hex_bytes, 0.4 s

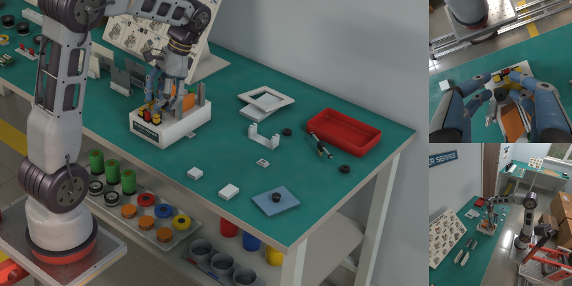R -125 979 1503, -33 93 -18, -49 0 87, 29, tips 18 -23 147, 18 23 147, -18 23 146, -18 -24 146. Base. Camera 1100, 1 59 80, 100 -2 0

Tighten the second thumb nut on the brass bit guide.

7FE7D87FC8E57F55FCC3A800800800800800800800800800800800800800800800
